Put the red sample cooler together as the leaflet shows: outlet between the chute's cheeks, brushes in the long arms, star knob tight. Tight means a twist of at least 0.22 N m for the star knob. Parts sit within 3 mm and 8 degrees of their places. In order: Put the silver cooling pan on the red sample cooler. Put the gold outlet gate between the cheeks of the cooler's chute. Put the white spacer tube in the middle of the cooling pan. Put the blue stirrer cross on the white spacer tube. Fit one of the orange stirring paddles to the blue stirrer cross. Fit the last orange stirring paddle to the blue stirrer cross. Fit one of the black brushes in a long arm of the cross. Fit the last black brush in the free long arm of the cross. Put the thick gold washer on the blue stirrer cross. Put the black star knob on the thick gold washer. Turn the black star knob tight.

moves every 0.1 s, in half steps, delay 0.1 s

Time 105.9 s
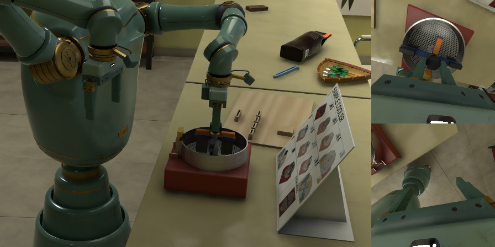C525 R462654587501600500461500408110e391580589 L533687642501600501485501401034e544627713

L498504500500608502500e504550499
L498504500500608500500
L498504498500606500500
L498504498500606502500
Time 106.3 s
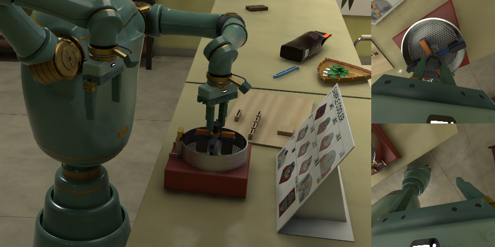C525 R462654587501600500461500408110e391580589 L533687643501600500418501443034e545636713

L498504498500608502500e497548495
L498504498500608500500
L496504497500606502500
L496504497500606502500e493546493
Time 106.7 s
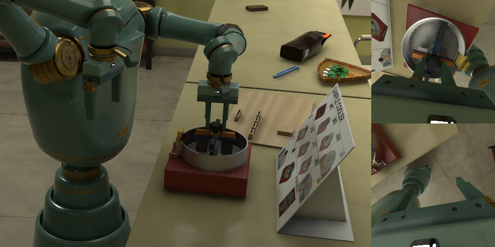C525 R462654587501600500461500408110e391580589 L533687643501600500402501520034e544644713

L496504497500608502500
L496504497500608502500
L496504497500608502500
L496504497500608502500e495518495
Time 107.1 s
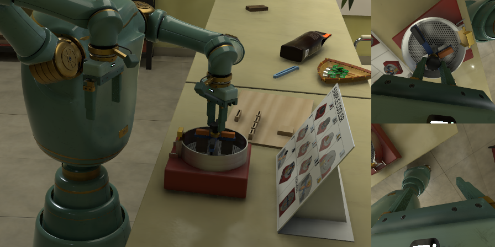C525 R462654587501600500461500408110e391580589 L534687642500600500447500585034e543652711

L496504497500608502500e500502502
L496504499502606502500
L496504499502606500500e498506498
L496504499502608500500e500500498
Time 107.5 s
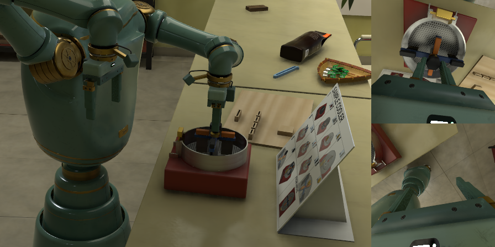C525 R462654587501600500461500408110e391580589 L534687642500600500525500597034e542654711

L496504499502608500500e498500498
L496504499502608500500e500498502
L496504499502606500500e498502498
L496504501502606500500e500502498
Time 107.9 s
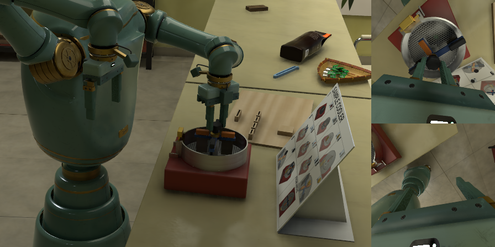C525 R462654587501600500461500408110e391580589 L533687642500600500588500548034e542654711

L498504502500608500500e500502500
L498504502500600500500e498504500
L498504500500562500500
L498504500500522500500
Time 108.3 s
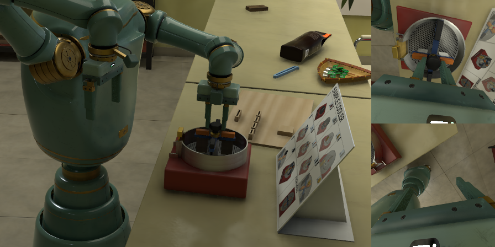C525 R462654587501600500461500408110e391580589 L533687642500600500596500471034e542654711

hold
hold
L498504502500502500514
L498504502500502500513
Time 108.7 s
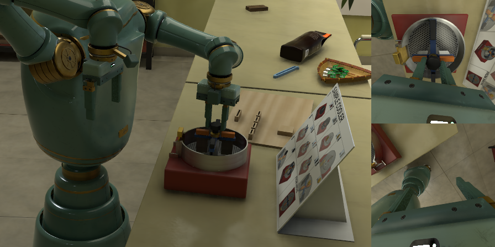C525 R462654587501600500461500408110e391580589 L533687642500600500593500463034e542654710

L500500500
hold
L500498500500476498500
L500498500500432498500
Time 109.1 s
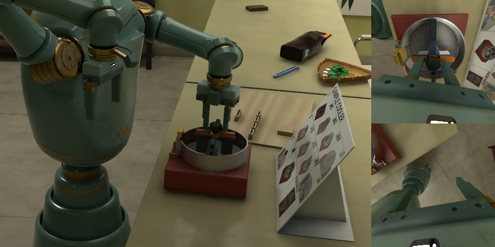C525 R462654587501600500461500408110e391580589 L533688642500600501592500462047e542655710

L500498502500404500500
L498500502500396500500
L500500500498396500500
L500498500498396500500
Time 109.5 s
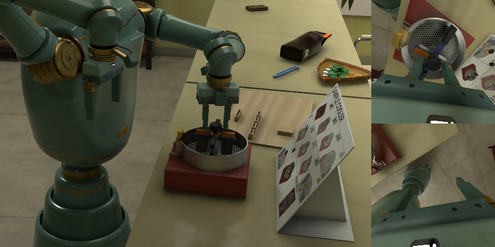C525 R462654587501600500461500408110e391580589 L533688642500600501599500515047e544647712

L498498502500396502500e504468503
L500498502500396502500
L500498500500396500500
L500498500500396500500
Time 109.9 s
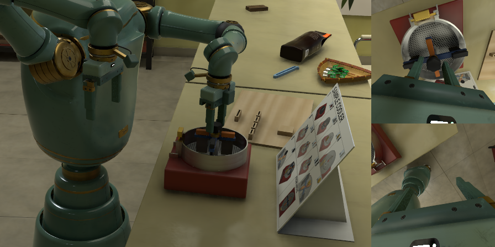C525 R462654587500600500461500408110e391580589 L533688642499600500549500587047e545640713

L500498500500396500500
L500498502500396500500
L498500502500396500500
L498500500500396500500
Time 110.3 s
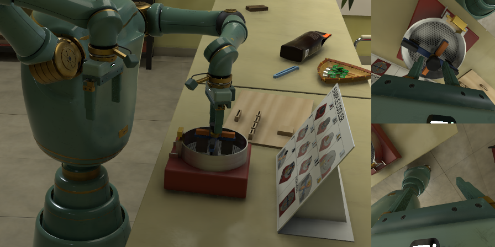C525 R462654587501600500461500408110e391580589 L533688642500600500471500596047e544631714

L498498500500396500500
L500498500500396500500
L500498502500396500500
L500498502500396500500
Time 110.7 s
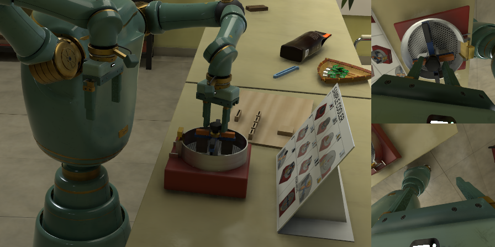C525 R462654587501600500461500408110e391580589 L533688642500600500411500545047e543622713

L498498500500396500500
L498498500500396500500
L500498500500398500500
L500500502498398500500
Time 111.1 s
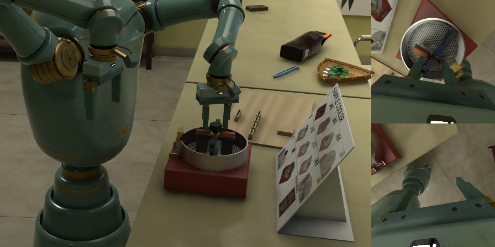C525 R462654587500600500461500408110e391580589 L533688642500600500406500467047e540614711

L500500502498396500500
L500498502500396500500
L500498500500396500500e485478492
L500498500500396500500e496494499
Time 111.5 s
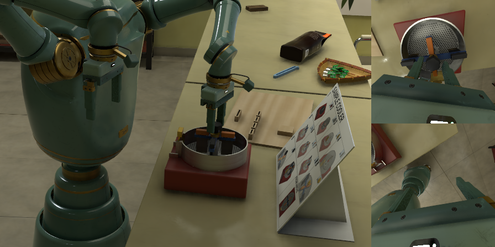C525 R462654587500600500461500408110e391580589 L533688642501600500449500414047e535606709

L498498500500420500500e504506503
L498500500500462500500
Le507510505
hold
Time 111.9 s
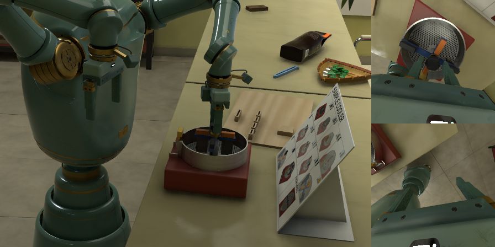C525 R462654587500600500461500408110e391580589 L533688642501600501514500401047e535606709

hold
hold
L500500500500500500460
L500500500500500500460
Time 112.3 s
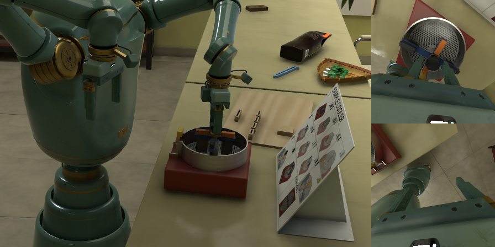C525 R462654587501600500461500408110e391580589 L533688642501600501514500401047e536607709

L500498502500500500462
hold
L500498500498524500500
L500498500498566500500
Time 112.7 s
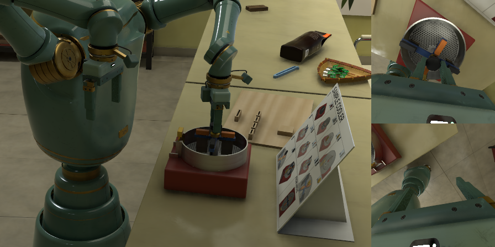C525 R462654587501600500461500408110e391580589 L533688642501600501511500401034e536607709

L500498500500594500500
L500498500500600500500
L500498498500600500500
L498498498500602500500
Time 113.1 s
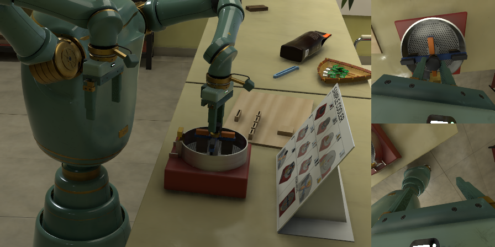C525 R462654587501600500461500408110e391580589 L533688642501600500445501416034e540614712

L498498498500602502500
L498498498500602502500
L498498498500602500500
L498498498498602500500
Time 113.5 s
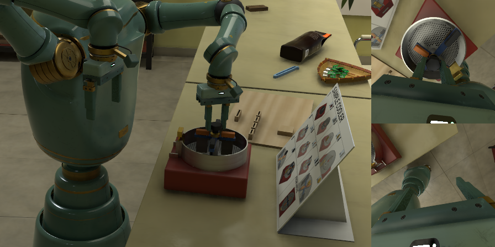C525 R462654587501600500461500408110e391580589 L533688643500600500404500470034e543622713

L498498498500602502500
L496498497500602502500
L496498497500602502500
L496498497500602502500
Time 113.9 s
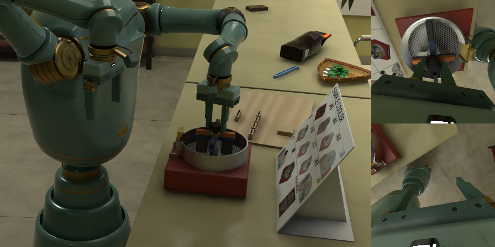C525 R462654587501600500461500408110e391580589 L533688643500600500417500555034e544631714

L496498497500602502500
L496498497500602502500
L494498499500602502500
L494498499500602502500
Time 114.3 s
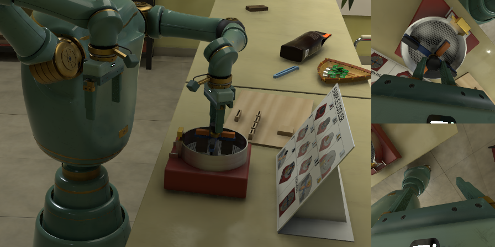C525 R462654587501600500461500408110e391580589 L534688642500600500470500596034e545639713

L494498499502602502500
L494498499502602502500
L496498499502602500500e491540491
L496498501502602500500
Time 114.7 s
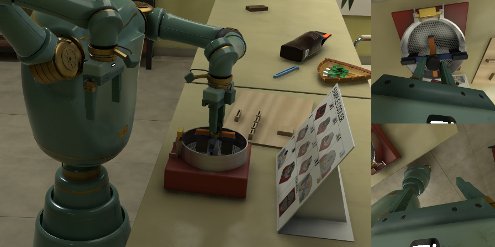C525 R462654587500600500461500408110e391580589 L534688642500600500555500584034e544646713

L496498501502602500500
L496498501500602500500
L496498501500602500500e495516493
L496498501500602500500e498502498
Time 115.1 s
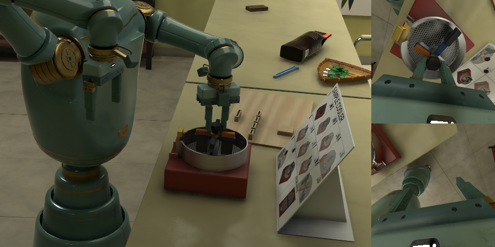C525 R462654587500600500461500408110e391580589 L533688642500600500598500520034e542654711

L498498502500602500500e500496498
L498498502500604500500
L498498502500580500500
L498498502500536500500
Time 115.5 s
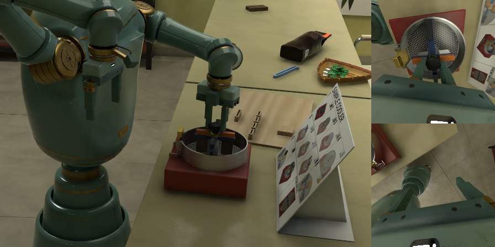C525 R462654587500600500461500408110e391580589 L533688642500600500585500447034e542656710

L498498502500508500500
hold
hold
L500498502500500500515
L500498502500500500513
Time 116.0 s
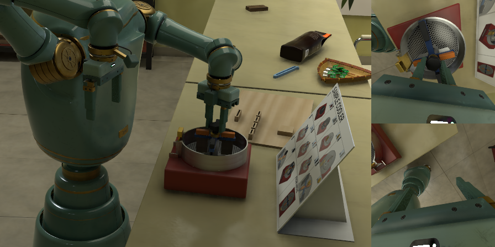C525 R462654587501600500461500408110e391580589 L533688642500600500579500439034e541657710

hold
hold
L498498500500474500500
L498498500500432500500
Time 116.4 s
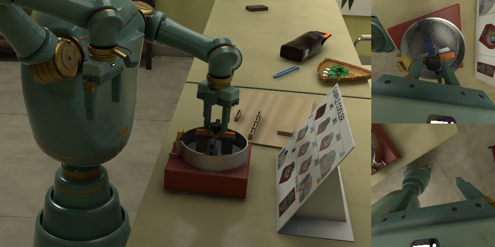C525 R462654587501600500461500408110e391580589 L533688642500600500579500439047e541657710

L500498500500406498500
L500500502500396500500
L500498502500396500500e507470505
L500498500500396500500
